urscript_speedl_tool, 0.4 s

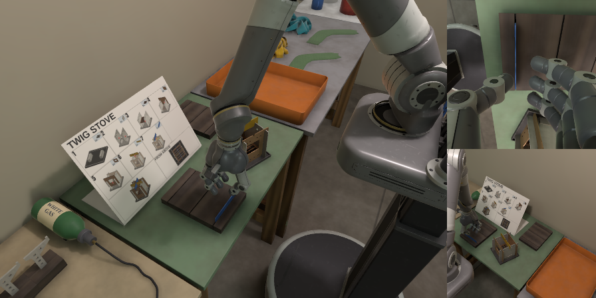R 4 704 597, -4 100 3, -84 -5 54, 21, tips 0 -23 176, 30 21 178, 0 21 178, -30 21 178. Base. Camera 810, 0 68 73, 100 1 0

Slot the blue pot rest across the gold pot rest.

speedl(in_tool([0.059, -0.024, 0.049, 0.02, 0.01, -0.07]), a=5)
rq_move(219)
set_thumb([0.000, 0.000, 0.000])
set_index([0.000, 0.000, 0.000])
set_middle([0.000, 0.000, 0.000])
set_ring([0.000, 0.000, 0.000])
set_base([0.000, 0.000, 0.000])
